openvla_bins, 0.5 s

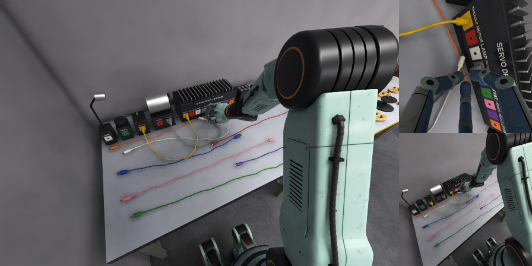R 51 -89 781, -50 -2 86, 43 -87 23, 11, tips 0 -12 147, 15 8 147, -10 6 146. Base. Camera 593, 0 -67 -75

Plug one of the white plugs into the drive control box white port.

157 138 133 97 103 90 18 128 128 128 128 128 128 128 128 128 128 128 128
